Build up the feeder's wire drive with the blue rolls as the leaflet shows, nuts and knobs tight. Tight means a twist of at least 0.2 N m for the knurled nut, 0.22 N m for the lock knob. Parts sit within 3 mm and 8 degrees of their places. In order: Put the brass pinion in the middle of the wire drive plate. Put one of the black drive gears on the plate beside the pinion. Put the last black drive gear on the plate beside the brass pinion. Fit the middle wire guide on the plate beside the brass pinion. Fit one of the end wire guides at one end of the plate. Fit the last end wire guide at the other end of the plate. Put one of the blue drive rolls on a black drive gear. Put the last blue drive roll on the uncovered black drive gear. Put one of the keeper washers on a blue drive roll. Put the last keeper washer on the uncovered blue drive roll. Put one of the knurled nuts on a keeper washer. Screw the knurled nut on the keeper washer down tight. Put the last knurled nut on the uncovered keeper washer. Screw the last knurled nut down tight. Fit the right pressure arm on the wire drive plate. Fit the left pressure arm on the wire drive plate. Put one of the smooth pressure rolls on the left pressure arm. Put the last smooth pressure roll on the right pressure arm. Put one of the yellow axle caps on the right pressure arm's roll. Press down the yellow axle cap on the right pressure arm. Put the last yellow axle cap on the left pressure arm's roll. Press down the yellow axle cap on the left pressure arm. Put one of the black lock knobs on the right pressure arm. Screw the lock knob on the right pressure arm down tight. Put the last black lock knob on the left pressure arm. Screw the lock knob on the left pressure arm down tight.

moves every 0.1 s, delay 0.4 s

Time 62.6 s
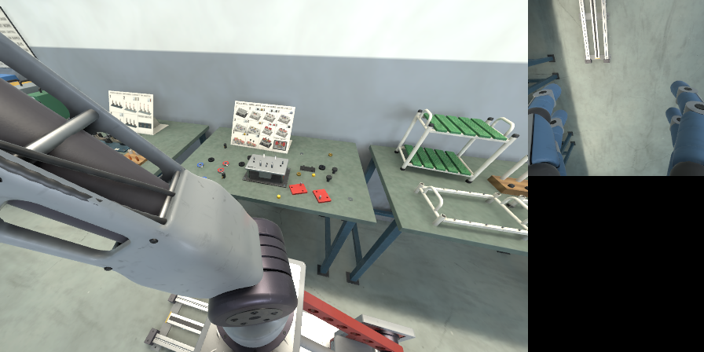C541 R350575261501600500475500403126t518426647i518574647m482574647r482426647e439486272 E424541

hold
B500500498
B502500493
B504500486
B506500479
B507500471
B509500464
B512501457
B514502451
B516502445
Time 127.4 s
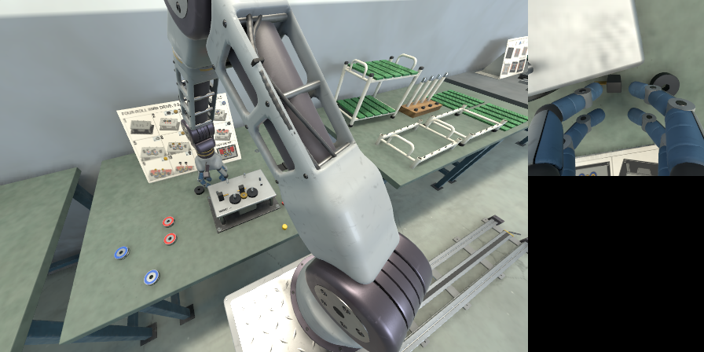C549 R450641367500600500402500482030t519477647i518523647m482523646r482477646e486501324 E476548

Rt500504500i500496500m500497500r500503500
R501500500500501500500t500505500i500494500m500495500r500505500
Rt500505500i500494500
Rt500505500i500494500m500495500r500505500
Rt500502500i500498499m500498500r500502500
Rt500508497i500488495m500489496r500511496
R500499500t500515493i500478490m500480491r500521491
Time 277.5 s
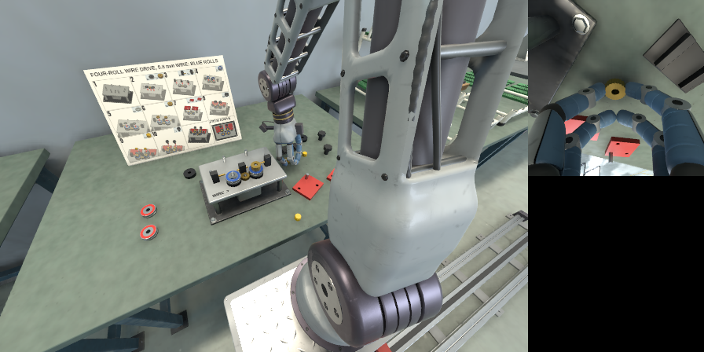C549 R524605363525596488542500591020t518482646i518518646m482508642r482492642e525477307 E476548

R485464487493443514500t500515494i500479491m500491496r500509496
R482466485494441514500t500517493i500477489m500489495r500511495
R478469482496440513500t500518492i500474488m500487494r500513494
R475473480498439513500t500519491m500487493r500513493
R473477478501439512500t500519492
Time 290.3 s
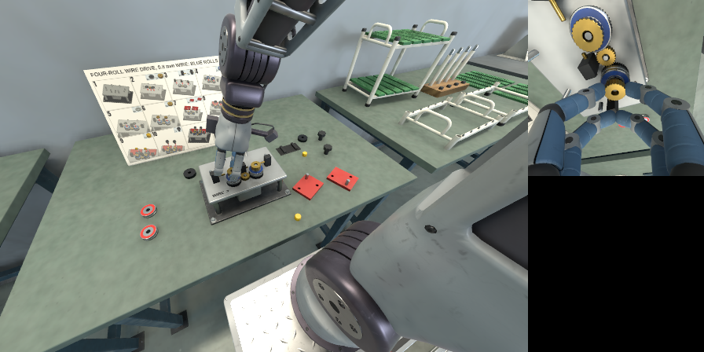C549 R477581326472596498507500400019t518482646i518517646m482504641r482493641e539468262 E476548

R502499504500541501500i500483494m500497499r500504499
R502499503500541501500t500511496m500496498
R502500503500541501500m500496498r500504498
R503500503499540500500t500510497i499484494m500498499r500502499
R503500502499541500500t500504499i499492498m500505502r500495502
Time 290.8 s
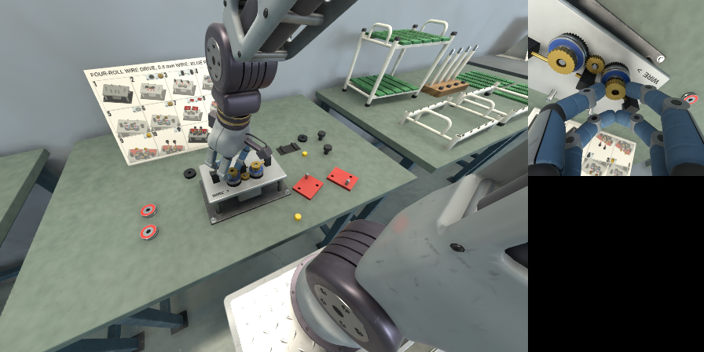C549 R477581328477596516444500417020t518482646i518518647m482505642r482493643e543469258 E476548

R504500501500543500500t500505499
R504500501500545500500i499491497m500503501r500497501
R505501501500549501500i499491497
R505501500499554501500i499491497
R506501498499558501500t500505498i499493497m500501500r500499500
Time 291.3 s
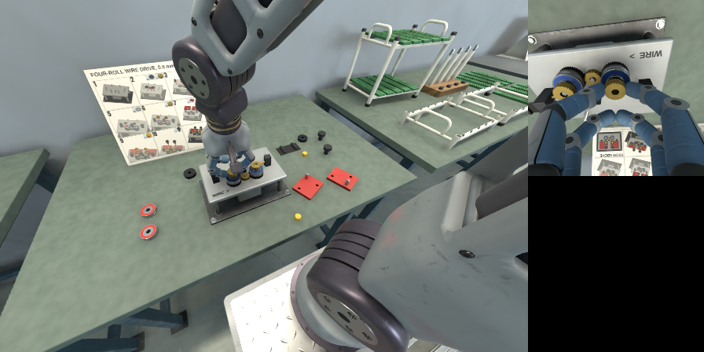C549 R479581330493596527404500473021t518481647i518518647m482507643r482491644e543469260 E476548

R505501497499561500500i499492497
R505501496500562500500i499492497
R504501495500562500500t501507497i499489496m500498499r500502499
R503500495500563500500t501509497i499487496m500495498r500505498
R502501494499563500500t500511496i499483494m500492497r500508497
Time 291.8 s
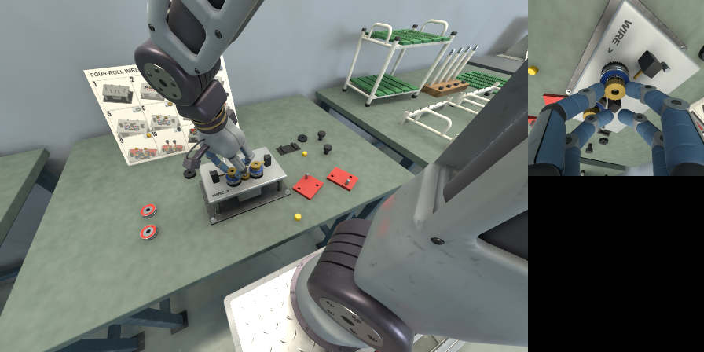C549 R483581329516596522419500559021t518481647i518518647m482510644r482488644e536468266 E476548

R500501494499563500500t500512496i499481493m500492497r500508497
R499500494500562500500i499483494m500495498
R498501494500562500500t500511496i499484494m500497499r500503499
R497500495500562500500t500510496i499486495m500499499r500502499
R496501496500562500500t500509497i499487496m500499500r500501500
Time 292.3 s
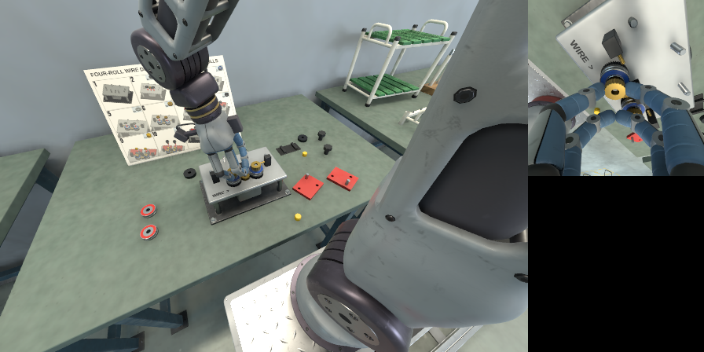C549 R484581326528596496513500599020t518482646i518518646m482506642r482492643e526469275 E476548

R495500497500562501500t500508497i499488496m500501500r500499500
R495500498500563501500i499489496
R495500500500563501500i499489496
R495500501500563500500t500509497i499489496m500499500r500501500
R495500502500562500500t500512496i499486495m500496499r500504499
